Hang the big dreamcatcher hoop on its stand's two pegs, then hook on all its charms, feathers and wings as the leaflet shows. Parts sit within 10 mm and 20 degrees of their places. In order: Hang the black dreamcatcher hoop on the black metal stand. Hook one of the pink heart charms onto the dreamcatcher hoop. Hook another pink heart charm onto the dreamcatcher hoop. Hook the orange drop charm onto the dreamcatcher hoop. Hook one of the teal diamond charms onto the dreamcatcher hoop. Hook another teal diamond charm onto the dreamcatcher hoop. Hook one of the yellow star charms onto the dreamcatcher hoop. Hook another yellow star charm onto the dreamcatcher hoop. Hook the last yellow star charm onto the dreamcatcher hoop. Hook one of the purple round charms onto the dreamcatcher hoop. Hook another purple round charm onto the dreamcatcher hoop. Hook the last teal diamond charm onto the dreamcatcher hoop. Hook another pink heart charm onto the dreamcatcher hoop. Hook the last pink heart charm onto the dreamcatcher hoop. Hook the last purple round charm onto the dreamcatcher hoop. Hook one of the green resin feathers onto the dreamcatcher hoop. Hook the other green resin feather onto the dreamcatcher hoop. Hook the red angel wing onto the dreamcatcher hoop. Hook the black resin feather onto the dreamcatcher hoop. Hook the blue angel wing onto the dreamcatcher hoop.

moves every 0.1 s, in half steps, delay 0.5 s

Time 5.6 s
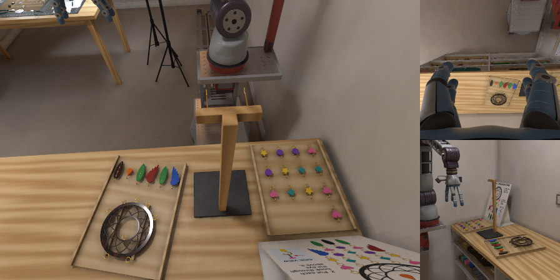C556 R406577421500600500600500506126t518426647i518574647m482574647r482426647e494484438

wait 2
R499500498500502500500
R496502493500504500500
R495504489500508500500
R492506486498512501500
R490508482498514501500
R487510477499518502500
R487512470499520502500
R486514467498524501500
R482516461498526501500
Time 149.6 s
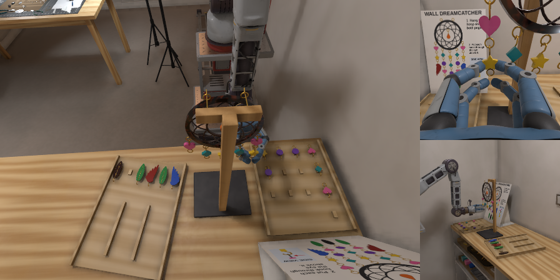C556 R532626321506500400400499494013t518486647i518515647m482509646r482492645e527532391

Rt500499500i500500501m500499500
Ri500501500m500499500r500500499
Rt500499500m500501500
Rt500499500i500501499m500502500r500498500
Rt500497500i500503500m500504500r500496500
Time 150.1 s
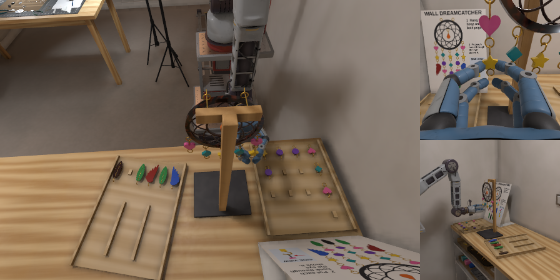C556 R532627321506500400400499494014t518486647i518516647m482511645r482490646e527532391

Rt500494500i500506500m500509501r500491501
Rt500495500i500504500r500491501
Rm500507501r500493501
Rr500496501
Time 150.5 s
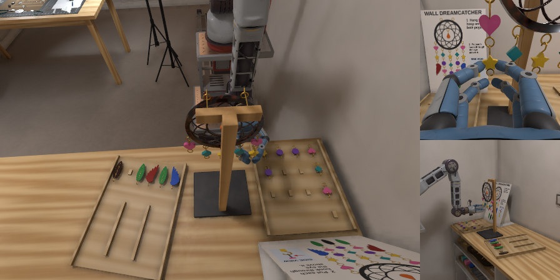C556 R532627321506500400400499494016t518485647i518517647m482510645r482490645e527532391

hold
hold
R499500504m500501500r500499500
R500500508
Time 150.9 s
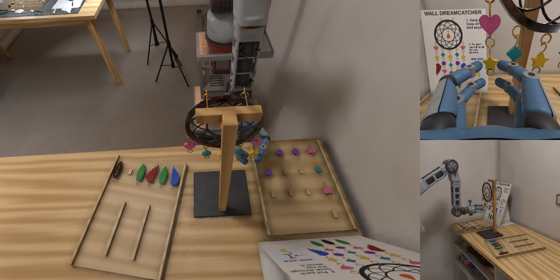C556 R532627321506500400400499494026t518479647i518521647m482519646r482481646e527532391

R500500513
R499500517
R496500522
R497500526
R498500528
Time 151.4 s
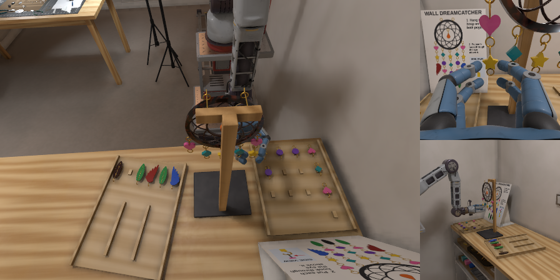C556 R532627322506500400400499494026t518479647i518521647m482521647r482479647e527532391

R500502527
R499502517
hold
hold
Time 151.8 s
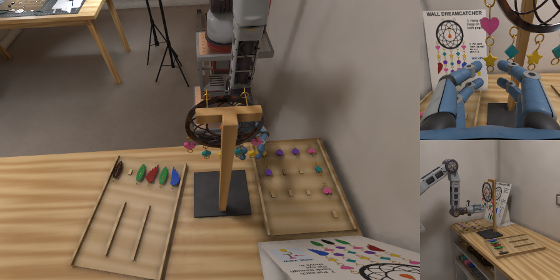C556 R531627326506500400400499494026t518479647i518521647m482521647r482479647e527532391

R500500500
hold
R503504503506500500500
R506510505513498500500t500499500i500501500m500501500r500499500
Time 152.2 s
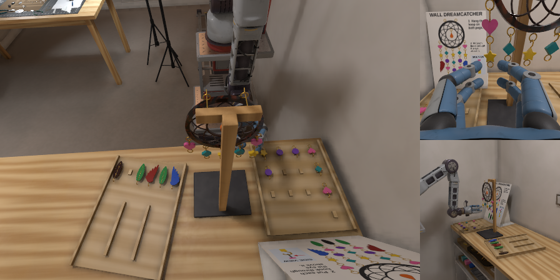C556 R531627330506500400400499494026t518479647i518521647m482521647r482479647e527532391

R511518509520498503500
R514526512526496505500t500499500r500498500
R520528519533494505500i500501500m500501500r500499500
R521530521537494504500
R525526522536494502500
R524524524536494502500
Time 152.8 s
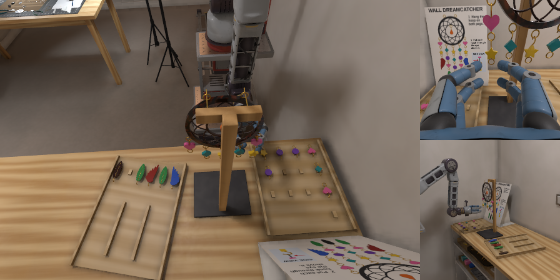C556 R532629331507508401400499493027t518478647i518522647m482521647r482479647e528530392

R523522529537494504500
R522524533537492506500
R522526537535492506500
R516530541535494504500
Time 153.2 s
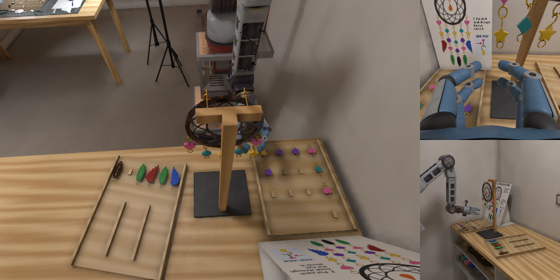C556 R537636335511531406401499489028t518478647i518522647m482522647r482478647e529522398

R514536546537496504500
R510544549537496506500
R509546550535496506500
R508548548535498506500
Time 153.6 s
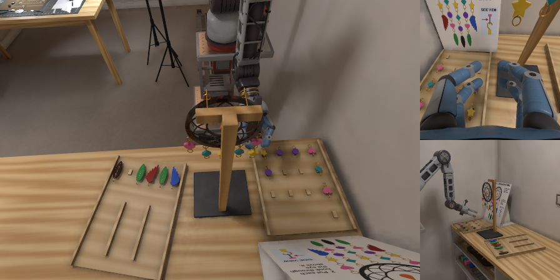C556 R541642342513554417401499483029t518478647i518523647m482522647r482478647e531514405

R507544544537500506500
R508540539537500504500
R510534535537502504500
R513532530537504504500
